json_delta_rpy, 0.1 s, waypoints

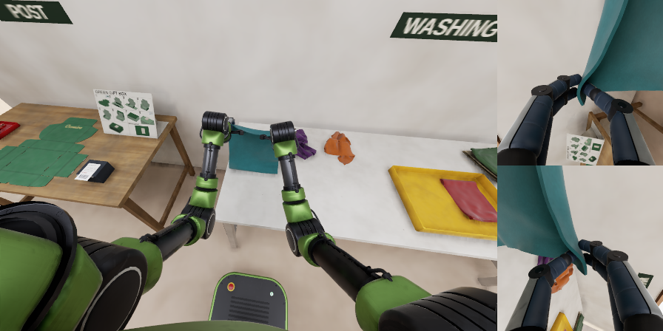R 746 -53 317, 92 -6 -38, 38 -2 93, 0, tips 0 -8 146, 12 6 148, -12 8 148. L 755 189 330, 92 -3 -38, -38 1 -93, 0, tips 0 10 146, 12 -6 148, -12 -8 148. Base. Head 8 52. Camera 109 11 861, 61 9 -79, 14 -99 0

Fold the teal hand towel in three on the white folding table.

{"right": {"position": {"x": 26.5, "y": 0.0, "z": -19.0}, "rotation": {"roll": 0.1, "pitch": -0.6, "yaw": 0.0}, "thumb": {"thumb_x": 0.0, "thumb_y": 16.6, "thumb_z": -8.0}, "index": {"index_x": 0.0, "index_y": -14.3, "index_z": -6.5}, "middle": {"middle_x": 0.0, "middle_y": -12.4, "middle_z": -6.2}}, "left": {"position": {"x": 27.2, "y": -0.5, "z": -18.6}, "rotation": {"roll": -0.2, "pitch": -0.7, "yaw": 0.0}, "thumb": {"thumb_x": 0.0, "thumb_y": -16.7, "thumb_z": -8.1}, "index": {"index_x": 0.0, "index_y": 14.1, "index_z": -6.7}, "middle": {"middle_x": 0.0, "middle_y": 15.0, "middle_z": -6.6}}, "base": {"forward": 0.4, "left": 0.0, "turn_left": 0.0}, "head": {"pan": 0.3, "tilt": -0.1}}
